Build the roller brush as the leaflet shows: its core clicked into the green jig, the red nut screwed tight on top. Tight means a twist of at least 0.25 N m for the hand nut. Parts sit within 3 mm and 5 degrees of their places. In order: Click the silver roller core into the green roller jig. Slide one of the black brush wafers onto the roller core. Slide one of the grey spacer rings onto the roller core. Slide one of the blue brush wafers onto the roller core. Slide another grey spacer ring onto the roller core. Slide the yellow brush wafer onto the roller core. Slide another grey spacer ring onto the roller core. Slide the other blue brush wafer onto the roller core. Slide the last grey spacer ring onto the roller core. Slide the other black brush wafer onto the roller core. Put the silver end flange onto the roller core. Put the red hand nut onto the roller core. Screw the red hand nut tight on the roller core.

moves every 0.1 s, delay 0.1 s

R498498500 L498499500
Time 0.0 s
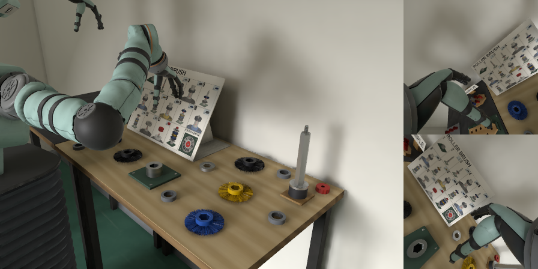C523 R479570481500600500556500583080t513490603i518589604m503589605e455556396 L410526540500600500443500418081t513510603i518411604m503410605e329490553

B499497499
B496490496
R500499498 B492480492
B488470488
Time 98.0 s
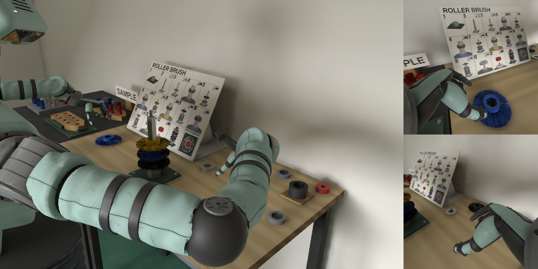C523 R523606444446576536555500583041t513502604i512576605m506536562e508573340 L406614553544576453427500432041t512497604i513424605m505464562e311576514

R539510468500508499500
R539510468499508499500
R539510468499508500500
R538510470500508500500
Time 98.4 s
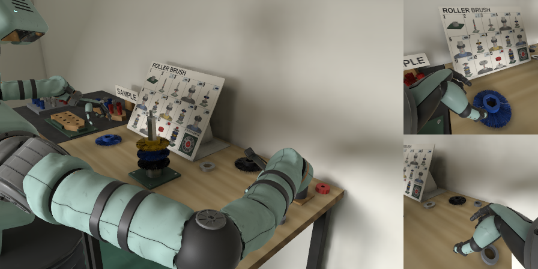C523 R541611430451577542565500576041t513502604i512576605m506536562e505573334 L406614553544576453427500432041t512497604i513424605m505464562e311576514

R534509473500507500500
R529508477500506500500
R520504484500504499500 L499498499
R511502490500503499500
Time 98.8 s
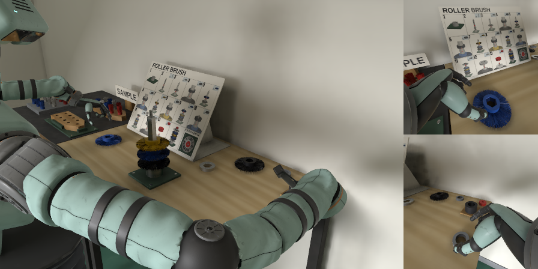C523 R556615419455576547572500569041t513502604i512576605m506536562e505577334 L406614553544576453427500432041t512497604i513424605m505464562e311576514

R505501495
hold
R500498499
hold
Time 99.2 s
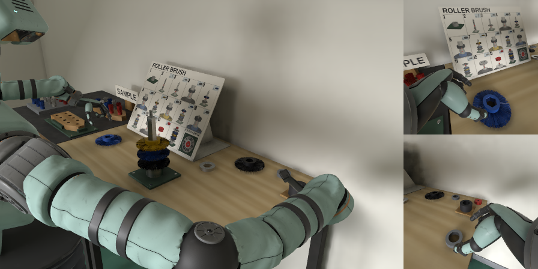C523 R559616417456576547573500568041t513502604i512576605m506536562e505578334 L406614553544576453427500432041t512497604i513424605m505464562e311576514

hold
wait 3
R498499500
hold
R498498500
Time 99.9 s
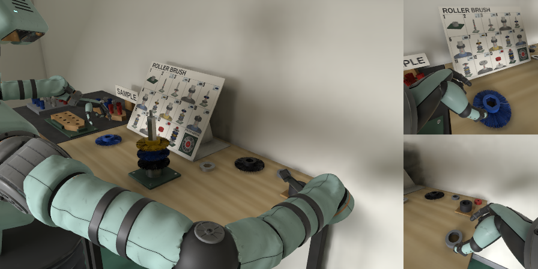C523 R559616417456576547573500568041t513502604i512576605m506536562e505578334 L406614553544576453427500432041t512497604i513424605m505464562e311576514

hold
hold
R498503501
R495508504
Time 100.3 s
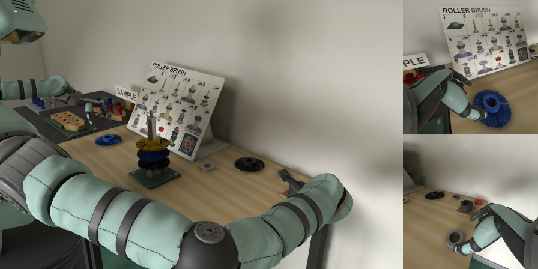C523 R558616418456576547573500568041t513502604i512576605m506536562e505577334 L406614553544576453427500432041t512497604i513424605m505464562e311576514

R492514507
R490518509e500507504
R489519510
R490516509
